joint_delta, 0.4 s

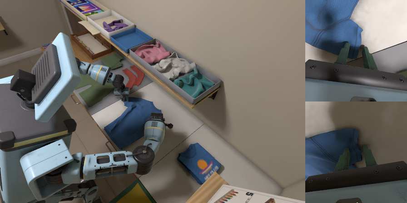R joints 103 33 -97 73 80 -66 -101, 619 -225 787, 15 4 -99, -57 -81 -12, 34. L joints 110 25 -110 72 87 -61 -84, 616 173 788, 14 -4 -99, -72 69 -13, 34. Torso joints 416. Base. Camera 164 -658 1831, 44 49 -75, 77 -64 3

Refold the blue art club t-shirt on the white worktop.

R495495498494498500500500 L491499500496494506517500
